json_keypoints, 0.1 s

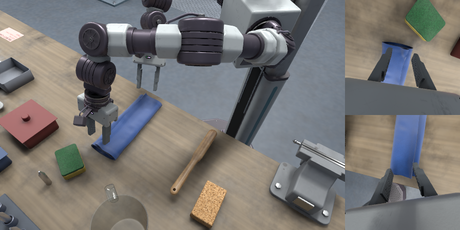R 481 162 78, 18 50 -85, 94 -33 0, 50. L 646 350 70, 16 16 -97, 73 -68 1, 49. Camera 520 774 652, -15 -63 -76, -98 17 5
{"right": {"points": [459.3, 101.8, 179.9, 447.9, 174.0, 78.5, 513.6, 150.6, 78.5]}, "left": {"points": [627.0, 331.1, 186.9, 671.6, 326.7, 70.3, 621.0, 373.9, 69.8]}}

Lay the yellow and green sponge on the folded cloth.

{"right": {"points": [457.4, 74.6, 217.6, 437.2, 145.5, 113.8, 517.1, 117.1, 113.5]}, "left": {"points": [638.8, 338.9, 201.8, 691.4, 325.2, 86.9, 638.8, 389.9, 85.4]}}
